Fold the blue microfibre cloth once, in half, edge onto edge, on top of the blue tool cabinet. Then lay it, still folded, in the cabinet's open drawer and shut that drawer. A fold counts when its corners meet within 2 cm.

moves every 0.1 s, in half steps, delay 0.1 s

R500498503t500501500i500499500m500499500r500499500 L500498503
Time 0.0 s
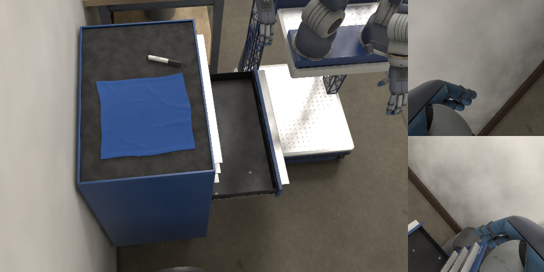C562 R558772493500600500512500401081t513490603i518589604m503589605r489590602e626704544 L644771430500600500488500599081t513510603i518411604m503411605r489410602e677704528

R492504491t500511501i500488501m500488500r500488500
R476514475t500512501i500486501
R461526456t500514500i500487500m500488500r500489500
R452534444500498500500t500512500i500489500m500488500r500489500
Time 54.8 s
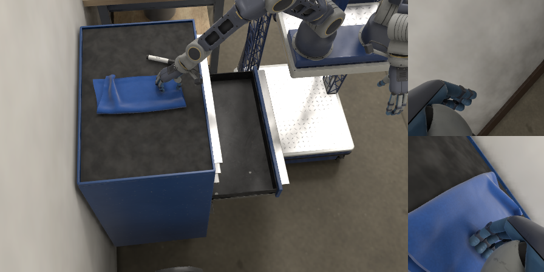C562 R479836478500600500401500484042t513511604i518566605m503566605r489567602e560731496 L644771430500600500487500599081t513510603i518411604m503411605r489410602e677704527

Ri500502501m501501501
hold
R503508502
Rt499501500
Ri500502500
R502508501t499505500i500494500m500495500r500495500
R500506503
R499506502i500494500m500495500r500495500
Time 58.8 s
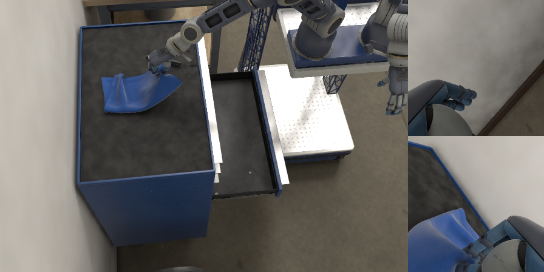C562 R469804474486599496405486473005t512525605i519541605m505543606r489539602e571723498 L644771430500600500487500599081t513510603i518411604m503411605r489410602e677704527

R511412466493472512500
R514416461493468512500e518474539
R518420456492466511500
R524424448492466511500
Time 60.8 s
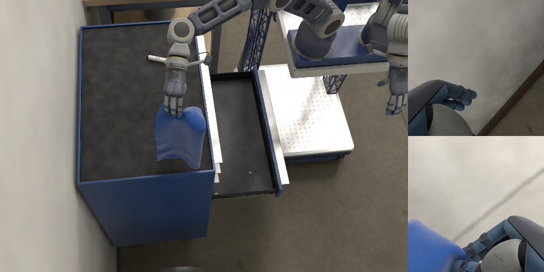C562 R490760406497586450493449414003t517526605i519542606m505541605r489539602e558733497 L644771430500600500488500599081t513510603i518411604m503411605r489410602e677704528

R504496481497490500500t498525491
R502498494497496500500
hold
hold
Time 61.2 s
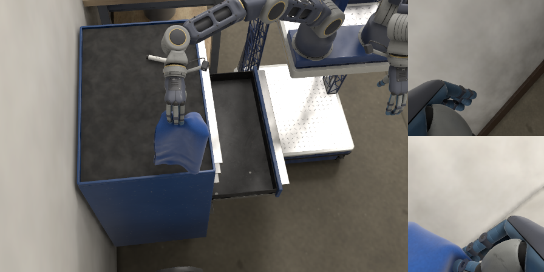C562 R491760401501585448501448415003t517526605i519542606m505541605r489539602e554740493 L644771430500600500488500599081t513510603i518411604m503411605r489410602e677704528

hold
hold
hold
hold
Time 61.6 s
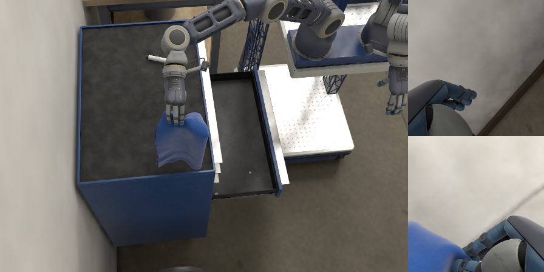C562 R491760401501585447501447415003t518526605i519543606m505541605r489539602e554740493 L644771430500600500487500599081t513510603i518411604m503411605r489410602e677704528

hold
hold
hold
hold
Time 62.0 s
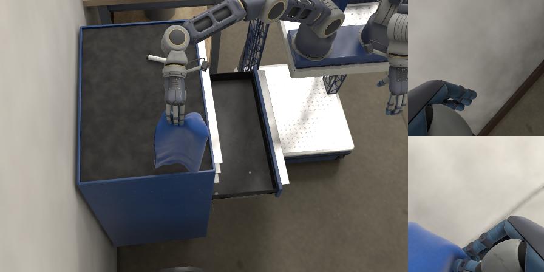C562 R491760401501585447501447415003t518526605i519543606m505541605r489539602e554740493 L644771430500600500487500599081t513510603i518411604m503411605r489410602e677704528

hold
hold
hold
hold
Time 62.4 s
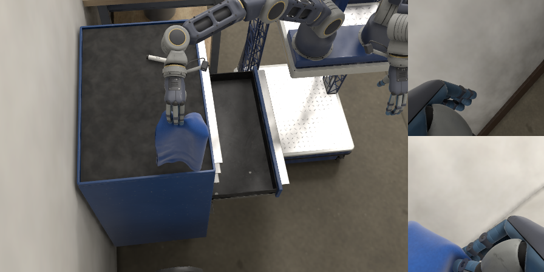C562 R491760401501585447501447415003t518526605i519543606m505541605r489539602e554740493 L644771430500600500487500599081t513510603i518411604m503411605r489410602e677704528

hold
hold
hold
hold
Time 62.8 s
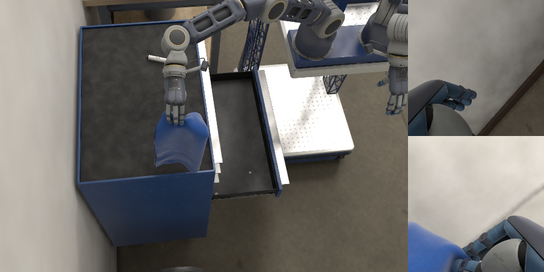C562 R491760401501585447501447415003t518526605i519543606m505541605r489539602e554740493 L644771430500600500487500599081t513510603i518411604m503411605r489410602e677704528

hold
hold
hold
hold
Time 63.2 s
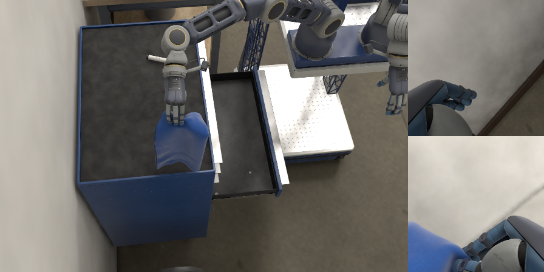C562 R491760401501585447501447415003t518526605i519543606m505541605r489539602e554740493 L644771430500600500488500599081t513510603i518411604m503411605r489410602e677704528

hold
hold
hold
hold
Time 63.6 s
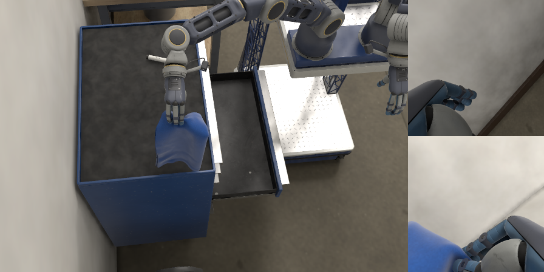C562 R491760401501585447501447415003t518526605i519543606m505541605r489539602e554740493 L644771430500600500487500599081t513510603i518411604m503411605r489410602e677704528

hold
hold
hold
hold
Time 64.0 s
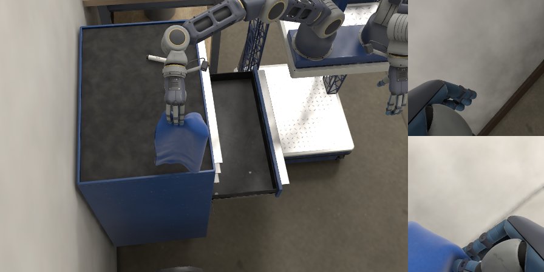C562 R491760401501585447501447415003t518526605i519543606m505541605r489539602e554740493 L644771430500600500487500599081t513510603i518411604m503411605r489410602e677704528

hold
hold
hold
hold
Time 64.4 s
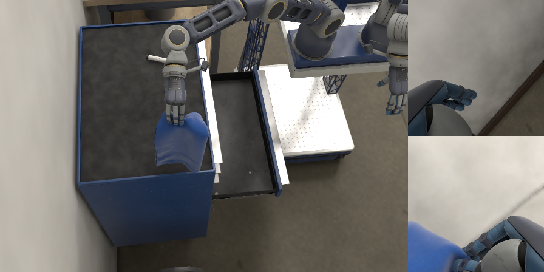C562 R491760401501585447501447415003t518526605i519543606m505541605r489539602e554740493 L644771430500600500488500599081t513510603i518411604m503411605r489410602e677704528

R502500521502500501500
R500502540503498500500
R498506553503498500500
R495514556504498501500
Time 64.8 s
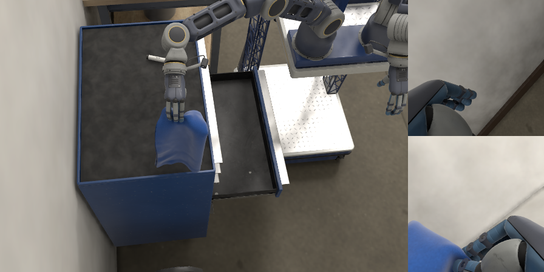C562 R491761406501586449501449414003t518526605i519543606m505541605r489539602e555736497 L644771430500600500488500599081t513510603i518411604m503411605r489410602e677704528

R497524558504498501500
R495534556507498500500
R495546556508498499500
R495558561510498500500
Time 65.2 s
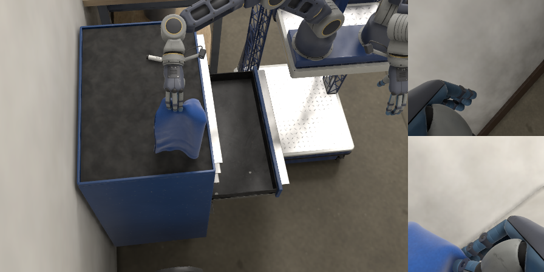C562 R489767418501588453503453412003t518526605i519543606m505541605r489539602e555733503 L644771430500600500487500599081t513510603i518411604m503411605r489410602e677704528

R492562564510498500500
R492558564510498500500
R495560561510498500500t498525490
R496562559512498501500e494502511
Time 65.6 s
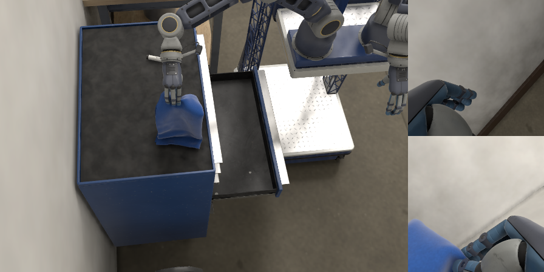C562 R487780429502591458503458409003t518526605i519542606m505541605r489539602e554732507 L644771430500600500488500599081t513510603i518411604m503411605r489410602e677704527

R497562558512498501500e494504508
R497560558510498500500
R496558559510498500500
R496558562512498501500
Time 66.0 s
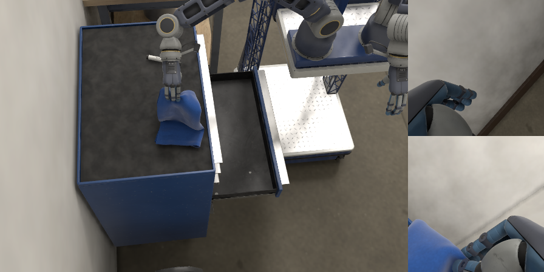C562 R486793441502594465505465406003t518526605i519542606m505541605r489539602e552733510 L644771430500600500488500599081t513510603i518411604m503411605r489410602e677704527

R497560560514498501500
R495558561516498499500
R496558559517496500500
R495560561516498502500
